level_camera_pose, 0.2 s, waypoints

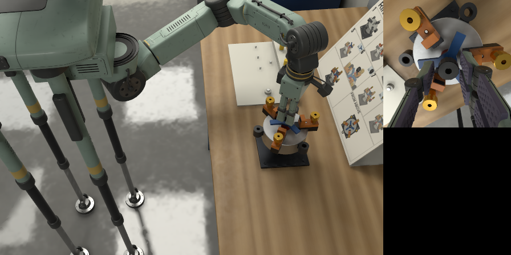R 228 844 700, 0 100 0, -56 0 -83, 34. Base. Camera 1009, -3 79 61, 100 4 0
R557711425500600500444500417034 B500500500

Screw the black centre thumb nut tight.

R557711425500600500463500407034
